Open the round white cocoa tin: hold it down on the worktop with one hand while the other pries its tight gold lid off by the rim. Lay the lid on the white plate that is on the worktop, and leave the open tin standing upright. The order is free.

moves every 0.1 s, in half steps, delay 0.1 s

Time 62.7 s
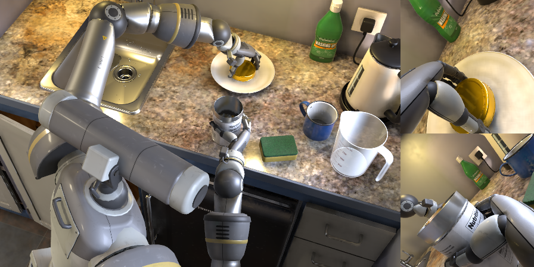C553 R525765463452500588588500548074t513496604i518586605m504579606r490580603l476589585e520800343 L540778522499600500411499454079t512508604i517418605m503416606r489419603l477421590e448707492

hold
L500502500
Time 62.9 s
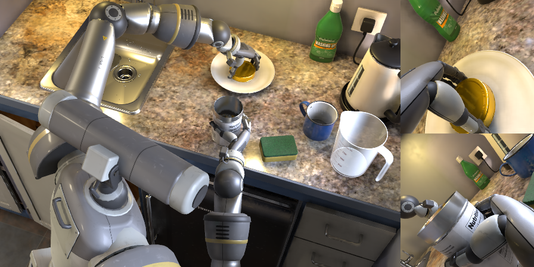C553 R525765463452500588588500548074t513496604i518586605m504579606r490580603l476589585e520800343 L540778521499600500411499454079t512508604i517418605m503416606r489419603l477421590e448707492

hold
hold
R500502500
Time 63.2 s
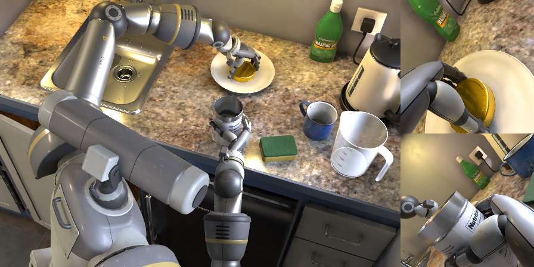C553 R525765463452500588588500548074t513496604i518586605m504579606r490580603l476589585e520800343 L540778521499600501411500454079t512508604i517418605m503416606r489419603l477421590e448707492

R500500500t498530501i499488503m499491500r500496500 L499502502t500471503i500515502m500509500r501505501
Rt499510501i500496501m500497500r500498500 Lt500490502i500505501m500503500r500502500
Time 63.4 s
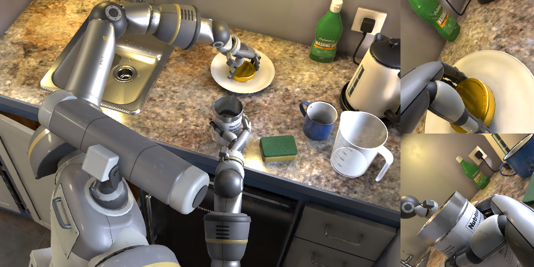C553 R525764463452500588588500548074t512496604i518586605m504579606r490580603l476589585e520800343 L540779521499600501411500454079t512508604i517418605m503416606r489419603l477421590e448707492

Rt501500500i500501500m501500500r500501500 Lt500501500i499500500m500499500r500499500
Rt501500500m501501500l500501499 Li499500500l500499500
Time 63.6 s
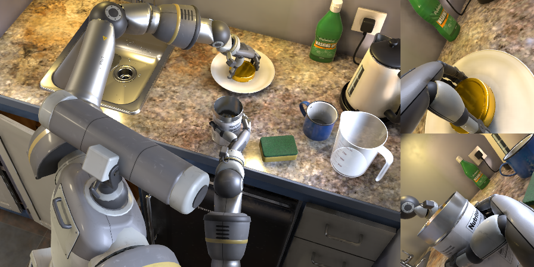C553 R525764463452500588588500548076t512494604i518586605m504580606r490581603l476589585e521800343 L540779522499600501411500454081t512509604i517417605m503415605r489418603l477421590e448707492

R500500500t500500501i500501500m500501500r500501500l500502499 Lt500500499i500499500m500499500r500499500l500499499
Rt500500501i500501500m500501500r500501500 Lt500500499m500499500r500499500l500498499
